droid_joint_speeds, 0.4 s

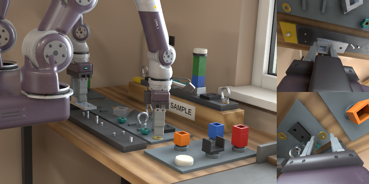R joints 3 28 22 110 1 20 28, 406 -205 40, 0 0 -100, -52 -86 0, 47. L joints -17 5 34 124 0 17 16, 305 113 79, 0 0 -100, -1 -100 0, 40. Torso joints 647. Base. Camera -398 -1258 448, 56 80 -22, 83 -56 4

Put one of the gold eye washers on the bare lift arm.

[-0.01, 0.05, 0.02, -0.02, 0.00, -0.04, 0.01, 0.60, 0.00, 0.03, 0.02, -0.02, -0.02, -0.03, -0.01, 0.68, 0.000, 0.000, 0.000, 0.000]
